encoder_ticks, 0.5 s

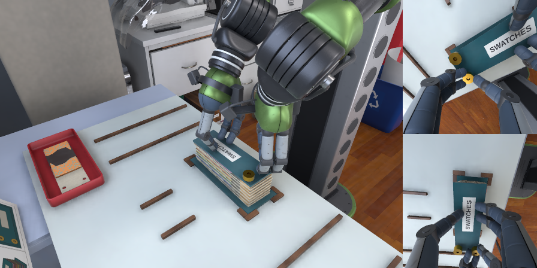R joints -46 15 58 -33 -44 -126, 462 117 94, 0 0 -100, -98 -18 0, 20, tips 0 -19 145, 12 17 146, -12 18 146. L joints 8 6 70 29 -104 48, 438 219 96, 0 1 -100, -57 -82 -1, 11, tips 0 14 145, 12 -14 146, -12 -13 146. Torso joints 815. Base. Camera 749 465 446, -46 -66 -60, -81 59 -3
1522,2219,2706,1669,1552,619,20,0,-19,145,12,17,146,-12,18,146,2136,2115,2850,2376,868,2591,11,0,14,145,12,-14,146,-12,-13,146,815,0,0,2048

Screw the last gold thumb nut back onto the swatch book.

1522,2219,2703,1667,1556,622,20,0,-20,146,12,18,147,-12,18,146,2154,2079,2898,2447,964,2769,19,0,19,145,12,-18,146,-12,-19,146,815,0,0,2048
